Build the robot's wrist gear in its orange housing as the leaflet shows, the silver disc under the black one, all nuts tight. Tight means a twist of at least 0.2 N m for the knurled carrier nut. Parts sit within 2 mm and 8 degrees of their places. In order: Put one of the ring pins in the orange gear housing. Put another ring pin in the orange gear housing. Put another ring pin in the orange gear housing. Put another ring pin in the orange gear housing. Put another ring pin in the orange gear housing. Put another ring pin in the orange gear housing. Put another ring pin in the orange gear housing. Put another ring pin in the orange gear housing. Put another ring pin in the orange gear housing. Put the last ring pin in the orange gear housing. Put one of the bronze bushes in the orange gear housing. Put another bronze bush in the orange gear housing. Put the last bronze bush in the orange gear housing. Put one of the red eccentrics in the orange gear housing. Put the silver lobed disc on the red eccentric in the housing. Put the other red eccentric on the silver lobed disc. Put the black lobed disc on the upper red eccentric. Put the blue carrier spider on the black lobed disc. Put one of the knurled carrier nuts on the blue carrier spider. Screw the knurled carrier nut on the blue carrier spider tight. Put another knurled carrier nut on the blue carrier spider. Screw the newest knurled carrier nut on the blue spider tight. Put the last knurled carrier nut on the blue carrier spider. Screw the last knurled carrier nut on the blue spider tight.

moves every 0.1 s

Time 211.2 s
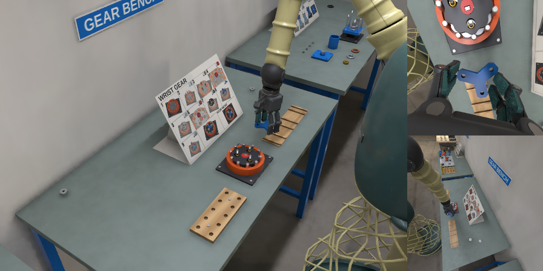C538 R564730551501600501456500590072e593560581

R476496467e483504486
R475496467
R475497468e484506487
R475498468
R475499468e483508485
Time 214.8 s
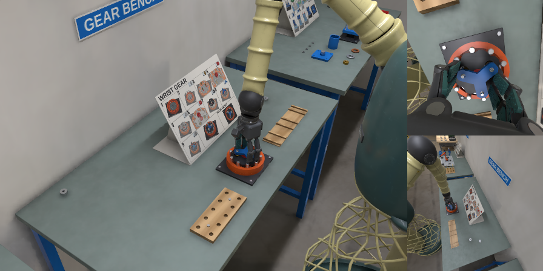C538 R543740524500600500456500590072e569570559

R500500499
hold
hold
R500500500500500500514
R500500500500500500510
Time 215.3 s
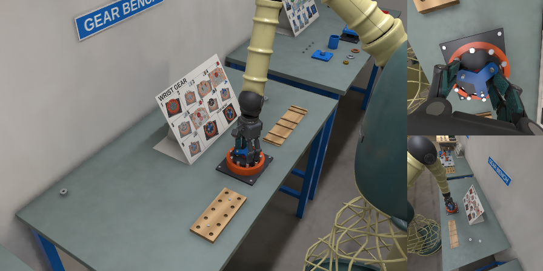C538 R543740524500600500456500590078e569570559

hold
hold
hold
hold
R500493500
R501486501500500500503
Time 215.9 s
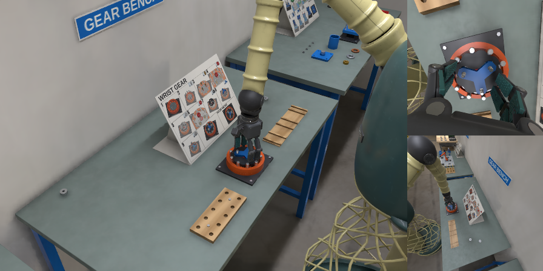C538 R543738524500600500456500590082e570570560

R503476507
R505471515500500500496
R508479527e530490536
R511493538500500500490
R512500543e523502535
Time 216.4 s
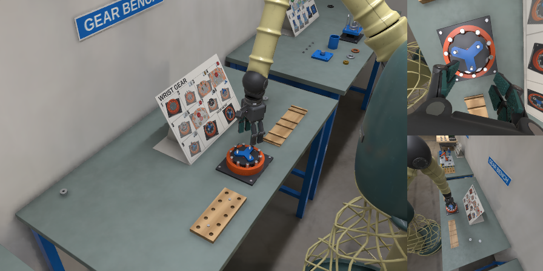C538 R547729538500600500456500590074e584564575

R513501544500500499497
R514501543e526503534
R513502543501501500496e525503530
R512502543
R512501543501500500497
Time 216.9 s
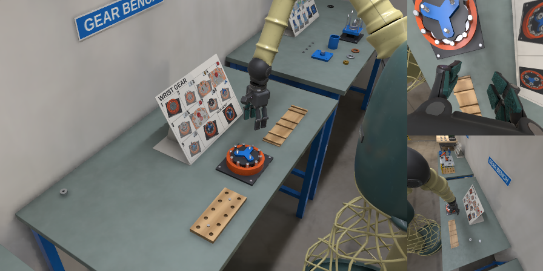C538 R554730562500600500457500590065e599566595

R512501544e531506531
R511500545501500500497
R512501544
R513501543501500500497e534508526
R513501543
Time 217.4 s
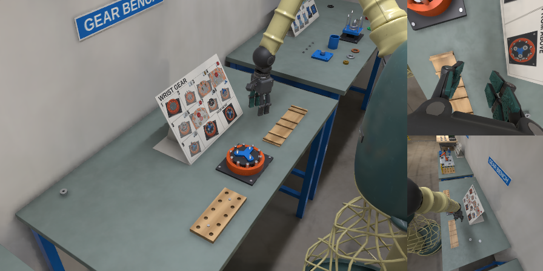C538 R561731586500600500456500590058e618570611

R513500543501500500497
R512500544e533509521
R512501543501500499497
R513501544
R513501543500500500496e532511516
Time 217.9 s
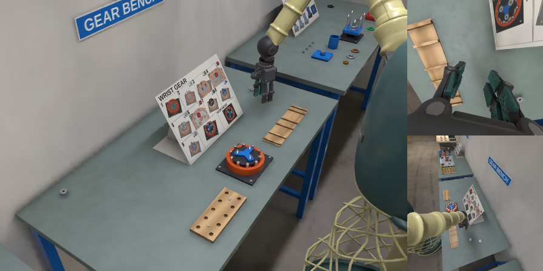C538 R569731610500600500456500590048e636576623

R512501544e533513516
R512501545501500500497e529513513
R512501544
R511503542e522512511
R510513536
